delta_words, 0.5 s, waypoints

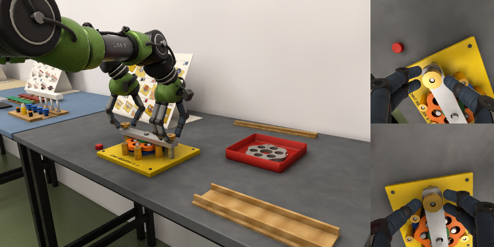R -51 265 798, -5 100 -5, -71 -7 -70, 33, tips 0 -25 146, 12 25 147, -12 24 147. L -198 265 929, -7 100 -1, 96 7 28, 33, tips 0 26 145, 12 -24 147, -12 -24 147. Base. Camera 1202, -1 29 96, 100 4 0

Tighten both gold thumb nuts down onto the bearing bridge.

R right 0 cw 1 close 25t500506500i500490500m500494500 L down 2 tipaway 0 close 25t500494500i500507500m500509500 B500500500
